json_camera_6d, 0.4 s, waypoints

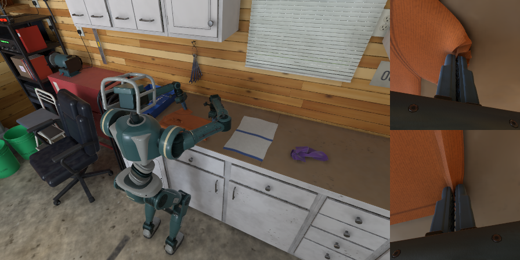R 147 -58 1605, 5 76 64, 48 -58 65, 4. L -81 -184 1768, 34 81 48, 46 -59 66, 2. Base. Camera 984, -5 -78 -63
{"right": {"position": [0.147, -0.058, 1.605], "rotation": [-0.876, -0.278, 0.395, 0.480, -0.583, 0.655], "gripper": 0.004}, "left": {"position": [-0.081, -0.184, 1.768], "rotation": [-0.820, 0.003, 0.572, 0.461, -0.589, 0.664], "gripper": 0.002}, "base": [0.000, 0.000, 0.000]}

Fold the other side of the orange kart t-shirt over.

{"right": {"position": [0.146, -0.064, 1.596], "rotation": [-0.876, -0.275, 0.397, 0.475, -0.636, 0.608], "gripper": 0.000}, "left": {"position": [-0.092, -0.197, 1.736], "rotation": [-0.821, -0.015, 0.571, 0.453, -0.627, 0.634], "gripper": 0.000}, "base": [0.000, 0.000, 0.000]}
